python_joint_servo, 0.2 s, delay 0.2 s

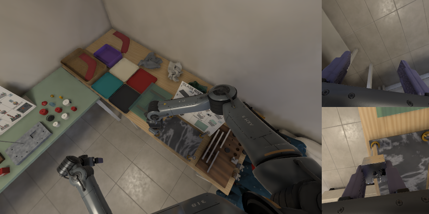R joints 65 14 -105 86 -67 -23 -57, 386 -42 213, 0 0 -100, 60 -80 0, 40. L joints -14 -5 23 108 19 -93 -42, 305 395 204, 0 0 -100, 0 100 0, 94. Torso joints 679. Base. Head -17 68. Camera 215 -17 1028, 37 -11 -92, -30 -96 0
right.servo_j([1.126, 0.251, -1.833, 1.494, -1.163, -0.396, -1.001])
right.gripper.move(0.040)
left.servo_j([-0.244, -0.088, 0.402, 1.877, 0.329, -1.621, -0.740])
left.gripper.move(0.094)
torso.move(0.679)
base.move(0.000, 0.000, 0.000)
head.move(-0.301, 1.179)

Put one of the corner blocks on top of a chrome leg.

right.servo_j([1.115, 0.250, -1.841, 1.482, -1.145, -0.403, -1.013])
right.gripper.move(0.056)
left.servo_j([-0.245, -0.088, 0.402, 1.878, 0.329, -1.621, -0.740])
